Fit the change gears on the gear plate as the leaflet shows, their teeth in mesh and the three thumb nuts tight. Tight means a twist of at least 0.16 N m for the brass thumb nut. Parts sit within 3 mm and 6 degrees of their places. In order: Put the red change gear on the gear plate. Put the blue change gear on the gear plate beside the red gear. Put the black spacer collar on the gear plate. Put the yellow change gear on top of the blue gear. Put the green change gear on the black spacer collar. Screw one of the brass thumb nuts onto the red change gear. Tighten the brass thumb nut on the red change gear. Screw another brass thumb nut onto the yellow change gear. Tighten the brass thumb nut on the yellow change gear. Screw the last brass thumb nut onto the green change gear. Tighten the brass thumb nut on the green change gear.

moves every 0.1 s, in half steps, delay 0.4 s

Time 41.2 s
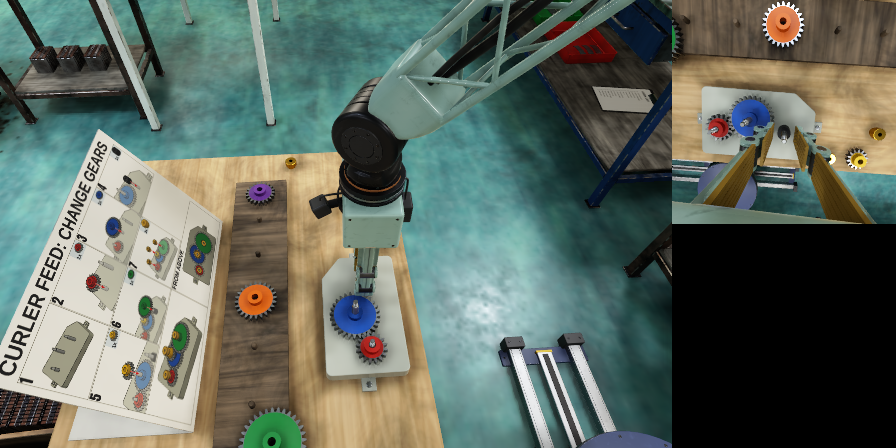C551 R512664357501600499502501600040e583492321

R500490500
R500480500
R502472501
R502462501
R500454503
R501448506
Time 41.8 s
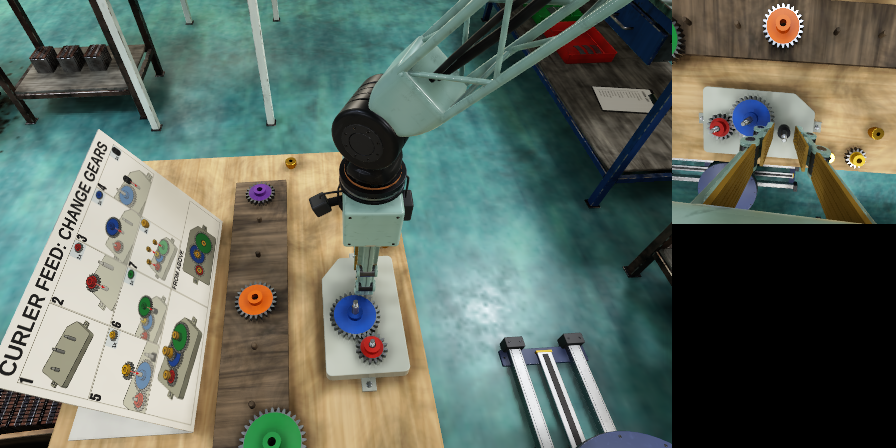C551 R512663357501600499502501600040e584491321

R504450514
R508462535
R512476556
R517490569
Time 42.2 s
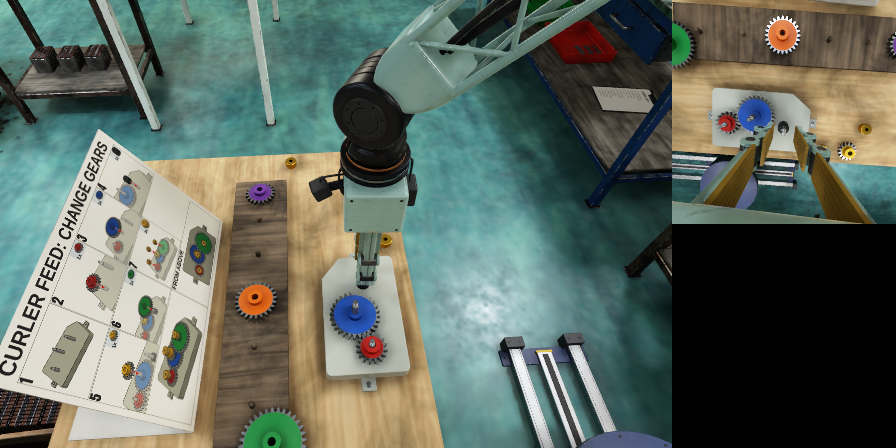C551 R513654357501600499502501600040e587487319

R519498573
R520500575
R519502576
R519500579
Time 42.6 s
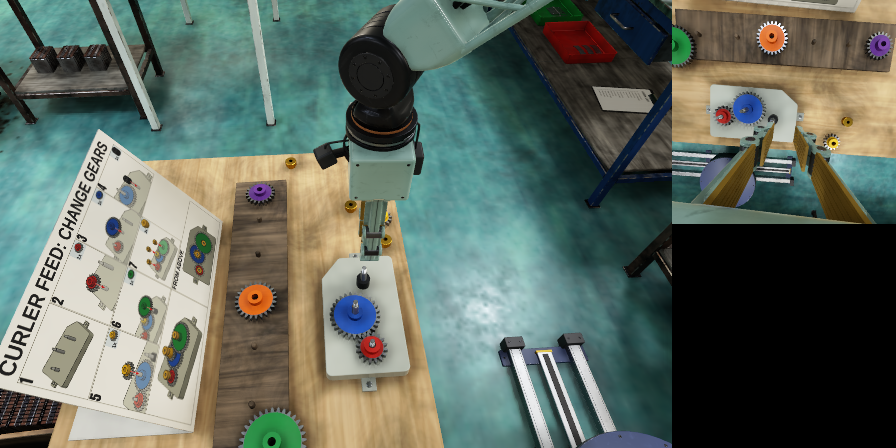C551 R514647364501600499502501600040e592483322

R519502579
R520506575
R518512568
R513532551
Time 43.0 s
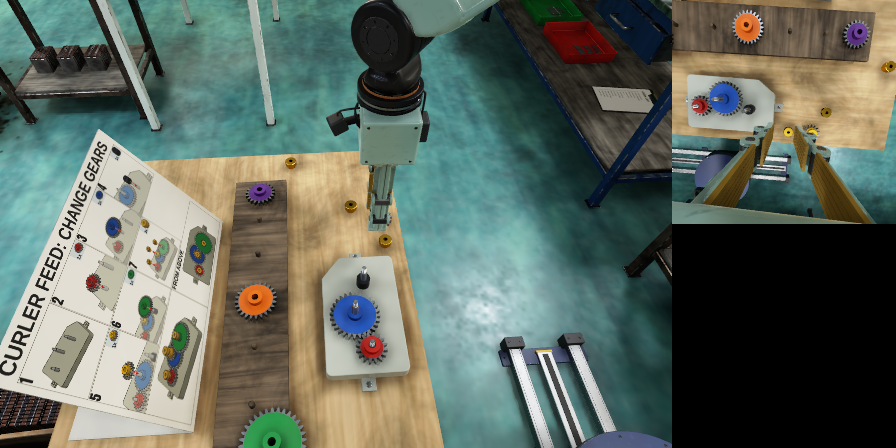C551 R519646382501600498502502600040e595486331

R510552533
R503562515
R502560504
R500556500
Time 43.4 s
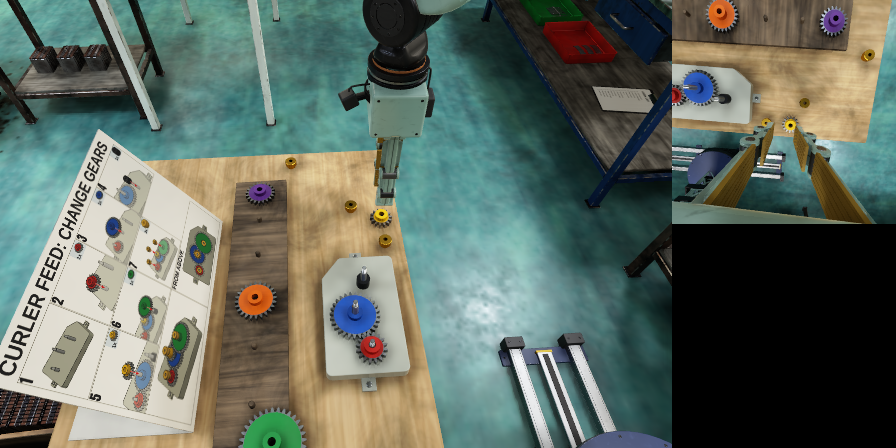C551 R523648398501600497502503600040e597490340

R498548499
R498538499
R500530500
R501520498
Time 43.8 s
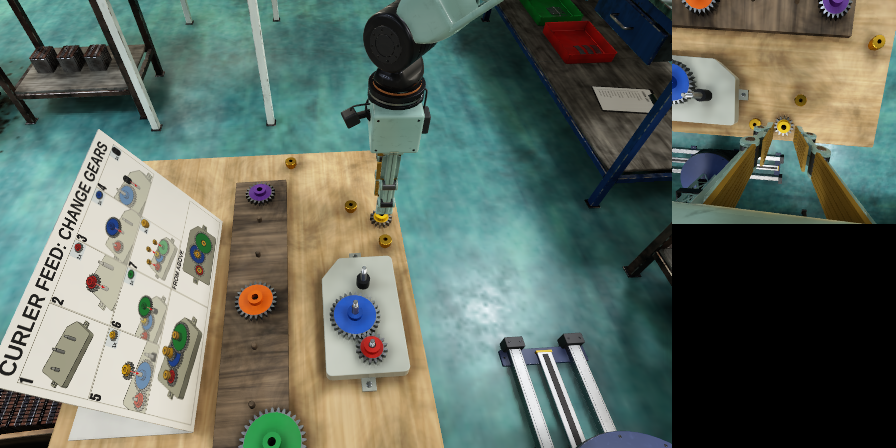C551 R524661400502600498502502600040e594498346

R501514498
hold
R500502500
hold
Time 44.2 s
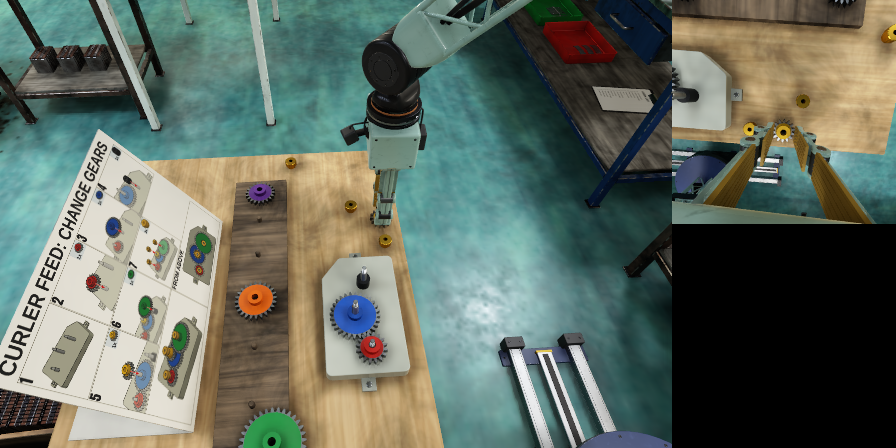C551 R524669401502600498502502600040e591502348

hold
hold
hold
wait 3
R500500500500500500478
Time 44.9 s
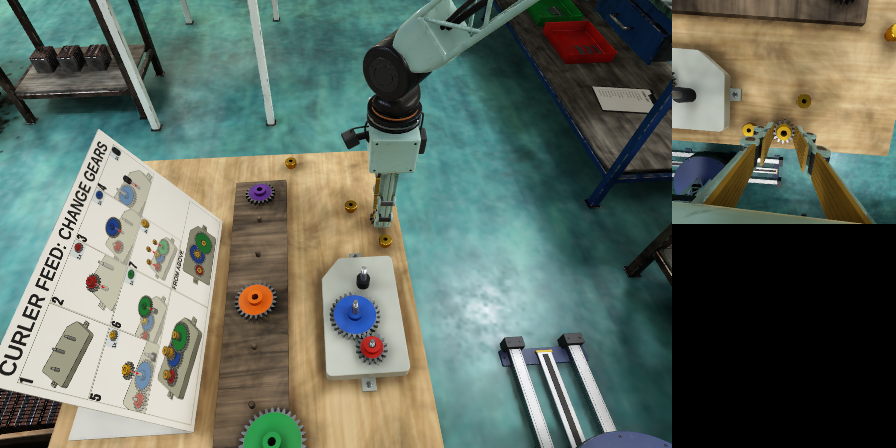C551 R524670400501600499502501600040e591503348

hold
hold
hold
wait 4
R500496500
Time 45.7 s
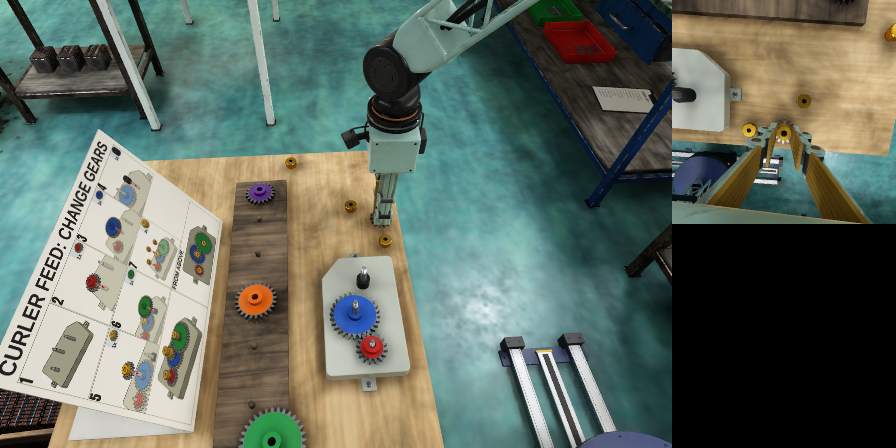C551 R524670400501600499502501600026e591503348

R500490500
R500482500
R500476500
R500466500
R500460500
R500452500
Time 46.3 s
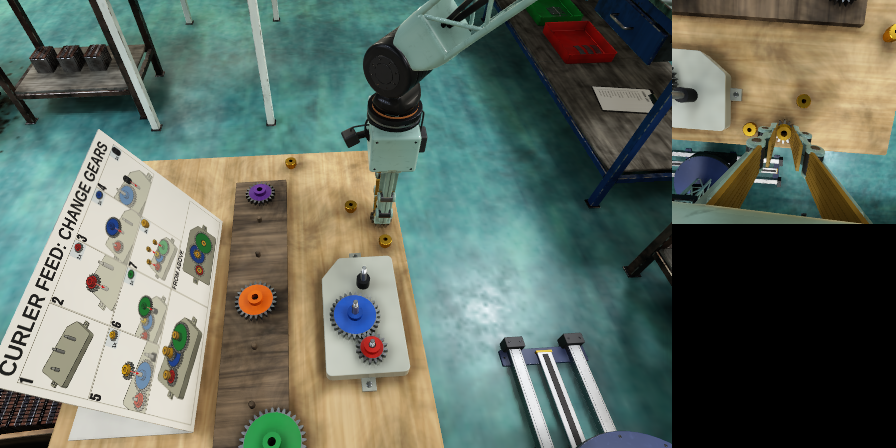C551 R524669400501600499502501600026e591502348

R498450499
R498442499
R500440497
R497444485
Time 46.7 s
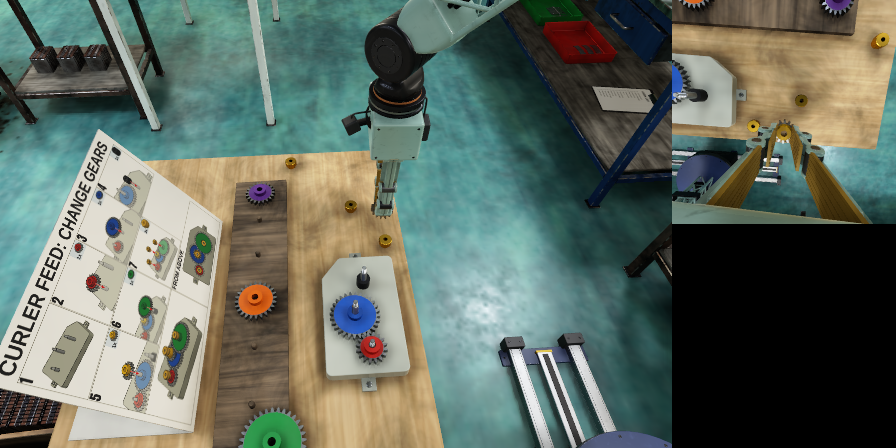C551 R524663400501600499502501600026e593498346

R490454467
R487474446
R484492434
R483500428
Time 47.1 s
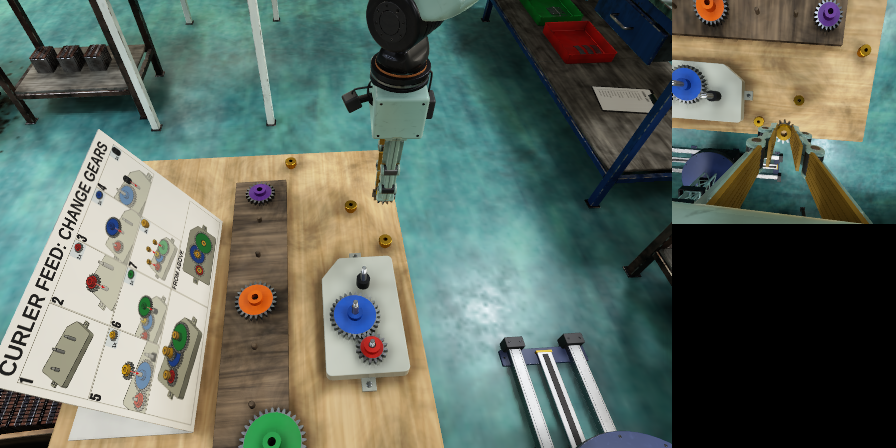C551 R524649400501600499502501600026e597492343

R481500427
R483500428
R482498430
R481498427
